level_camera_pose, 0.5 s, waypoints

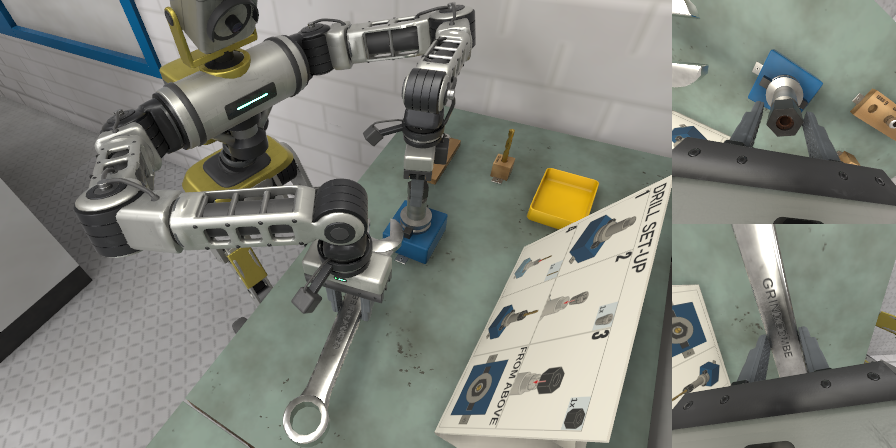R -27 563 338, 0 100 -1, -93 0 37, 37. L 105 566 589, 0 100 0, 23 0 97, 51. Base. Camera 713, -7 74 67, 100 9 0
R493641334500600499407500537037 L526641397500600500523500597051 B500500500

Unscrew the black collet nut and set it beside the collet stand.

R493640335500600499407500537027 L526641398500600500596500528051
